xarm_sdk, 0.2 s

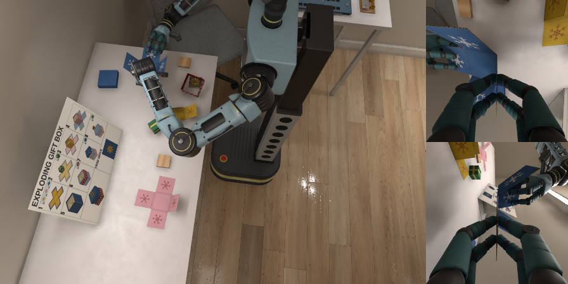R 520 -90 946, 27 96 -7, 0 7 100, 0, tips 18 -6 131, 19 6 130, -19 5 131, -19 -7 130. L 519 62 987, 26 -40 -88, -4 90 -42, 0, tips 19 5 130, 19 -6 132, -19 -6 130, -19 5 131. Base. Camera 165 760 2118, 3 -37 -93, -99 -13 2
right.set_servo_cartesian([520.4, -90.4, 945.7, 93.9, 1.0, 164.3])
right.set_gripper_position(0)
right.move_thumb(18.4, -5.6, 130.8)
right.move_index(18.6, 5.7, 130.3)
right.move_middle(-18.6, 4.6, 130.5)
right.move_ring(-18.6, -6.6, 130.4)
left.set_servo_cartesian([519.0, 62.0, 987.1, -154.2, 12.7, -171.3])
left.set_gripper_position(0)
left.move_thumb(18.7, 5.2, 130.0)
left.move_index(18.6, -5.9, 131.5)
left.move_middle(-18.6, -6.3, 130.3)
left.move_ring(-18.6, 4.8, 131.2)
base.move(0.0, 0.0, 0.0)

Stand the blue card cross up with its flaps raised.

right.set_servo_cartesian([520.4, -90.7, 945.7, 94.0, 0.9, 164.3])
right.move_thumb(18.3, 6.6, 124.8)
right.move_index(18.6, -15.3, 117.3)
right.move_middle(-18.6, -17.2, 116.7)
right.move_ring(-18.6, 12.5, 120.2)
left.set_servo_cartesian([519.3, 55.1, 990.6, -163.4, 13.8, -173.9])
left.move_thumb(18.7, -7.4, 123.3)
left.move_index(18.6, 17.5, 117.8)
left.move_middle(-18.6, 13.6, 119.2)
left.move_ring(-18.6, -18.2, 117.8)
